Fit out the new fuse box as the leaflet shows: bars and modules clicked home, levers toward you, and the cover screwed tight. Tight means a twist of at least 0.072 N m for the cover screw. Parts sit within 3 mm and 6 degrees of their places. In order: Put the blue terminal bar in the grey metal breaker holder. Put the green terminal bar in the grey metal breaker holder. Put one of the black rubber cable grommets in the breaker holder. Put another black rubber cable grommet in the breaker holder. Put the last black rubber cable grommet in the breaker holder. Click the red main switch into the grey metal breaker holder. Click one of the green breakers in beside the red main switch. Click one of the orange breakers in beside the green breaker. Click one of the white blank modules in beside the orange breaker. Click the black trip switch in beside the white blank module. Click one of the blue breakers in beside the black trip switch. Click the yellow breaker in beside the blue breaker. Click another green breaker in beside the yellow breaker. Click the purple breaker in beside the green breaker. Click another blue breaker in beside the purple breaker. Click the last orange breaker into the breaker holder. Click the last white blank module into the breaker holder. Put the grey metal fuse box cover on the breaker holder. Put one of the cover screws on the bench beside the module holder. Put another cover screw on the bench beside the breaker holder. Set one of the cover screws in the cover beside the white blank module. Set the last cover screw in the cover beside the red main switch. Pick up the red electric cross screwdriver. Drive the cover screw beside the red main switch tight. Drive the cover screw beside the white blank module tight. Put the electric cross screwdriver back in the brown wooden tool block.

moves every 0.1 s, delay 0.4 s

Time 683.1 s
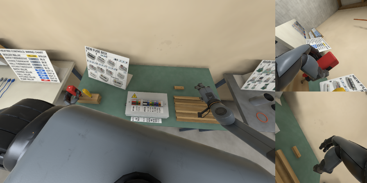C563 R609643320528583549474458587060t517509624i527585625m506585625r487540567e624567206 L381655328506493600600506495039t521484624i526428625m506429625r485431621e386584251 E517563

Lt497509500i501488500m500487500r499487500
Lt497511500i501486500m500485500r499485500
Lt497507500i501491500m500490500r499489500
hold
hold
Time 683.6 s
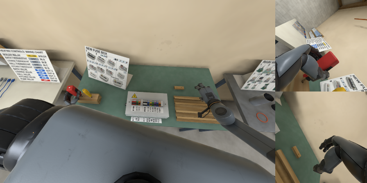C563 R609643320528583549474458587060t517509624i527585625m506585625r487540567e624567206 L381655327506493600600505494053t520490624i527420625m506420625r485422621e386584251 E517563

Lr500499500
Lt500499500
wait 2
L500500496
L500499492
L499499487
L499498484
L499498483
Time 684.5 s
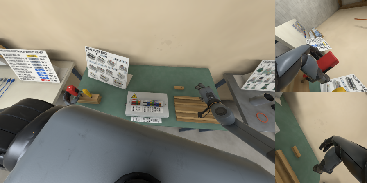C563 R609643320528583549474458587060t517509624i527585625m506585625r487540567e624567206 L381655327506493600600505494069t517496624i527411625m506411625r484411621e386584251 E517563

L499498483
L499498484
L499498484
L499495483
L499492482
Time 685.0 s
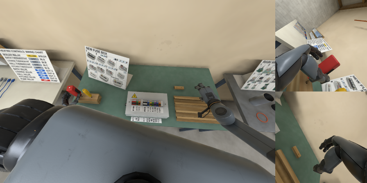C563 R609643320528583549474458587060t517509624i527585625m506585625r487540567e624567206 L380654320506493600600505495069t517496624i527411625m506411625r484411621e385582247 E517563

L499487482
L499483482
L498482481
L498481480
L499481481
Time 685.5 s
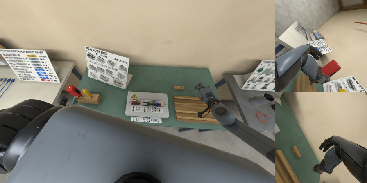C563 R609643320528583549474458587060t517509624i527585625m506585625r487540567e624567206 L380651310506494600600505495069t517496624i527411625m506411625r484411621e383577244 E517563

L499482483
L499485485
L499489488
L500494494
hold
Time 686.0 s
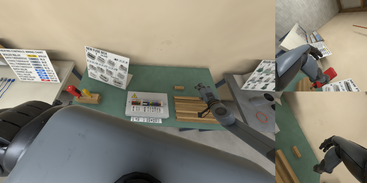C563 R609643320528583549474458587060t517509624i527585625m506585625r487540567e624567206 L379642300506494600600505495069t517496624i527411625m506411625r484411621e379566241 E517563

L500500500
hold
hold
hold
hold
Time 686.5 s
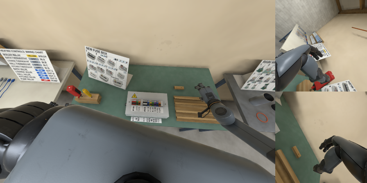C563 R609643320528583549474458587060t517509624i527585625m506585625r487540567e624567206 L379638296506494600600505494069t517496624i527411625m506411625r484411621e379563241 E517563

hold
hold
hold
hold
hold
